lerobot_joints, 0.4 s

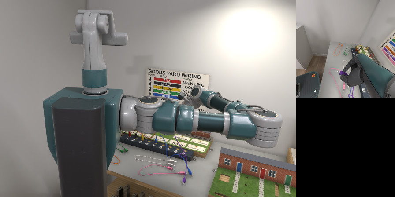R joints 95 101 -95 129 119 -61 -17, 325 -245 229, -25 25 -93, 72 69 -1, 1, tips 16 35 124, 17 56 125, 6 45 63, -10 43 56, -22 42 51. Torso joints 728. Camera -616 -199 675, 95 4 -30, 5 -100 2
{"j1.pos": 95.2, "j2.pos": 101.0, "j3.pos": -94.6, "j4.pos": 128.6, "j5.pos": 119.5, "j6.pos": -61.4, "j7.pos": -16.7, "grip.pos": 1, "thumb_x.pos": 15.8, "thumb_y.pos": 34.7, "thumb_z.pos": 124.4, "index_x.pos": 16.6, "index_y.pos": 56.5, "index_z.pos": 125.3, "middle_x.pos": 6.3, "middle_y.pos": 45.1, "middle_z.pos": 62.8, "ring_x.pos": -10.0, "ring_y.pos": 43.2, "ring_z.pos": 55.6, "little_x.pos": -21.9, "little_y.pos": 41.9, "little_z.pos": 50.6, "t1.pos": 727.9}

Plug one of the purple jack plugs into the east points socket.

{"j1.pos": 101.6, "j2.pos": 87.3, "j3.pos": -80.5, "j4.pos": 130.9, "j5.pos": 117.2, "j6.pos": -65.9, "j7.pos": 13.6, "grip.pos": 0, "thumb_x.pos": 17.8, "thumb_y.pos": 56.0, "thumb_z.pos": 116.3, "index_x.pos": 20.3, "index_y.pos": 35.4, "index_z.pos": 116.5, "middle_x.pos": 6.3, "middle_y.pos": 45.1, "middle_z.pos": 62.7, "ring_x.pos": -10.2, "ring_y.pos": 43.5, "ring_z.pos": 55.4, "little_x.pos": -21.5, "little_y.pos": 41.9, "little_z.pos": 50.6, "t1.pos": 727.9}
